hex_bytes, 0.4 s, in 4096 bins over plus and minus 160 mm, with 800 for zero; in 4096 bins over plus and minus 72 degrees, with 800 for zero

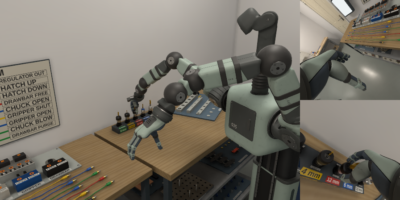R -113 631 1500, 1 100 0, -41 0 91, 42, tips 12 12 104, 20 66 105, 5 67 105, -8 34 55. L -24 423 689, 0 100 0, 93 0 37, 81, tips 13 10 103, 18 -89 104, 3 -89 105, -11 -90 102. Base. Camera 1579, -1 35 94, 100 3 0

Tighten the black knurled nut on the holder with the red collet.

8047FC80880380B29E7B0800800800800800800800800800800800800800800800800800800000800800800800800800800800800800800800800800800
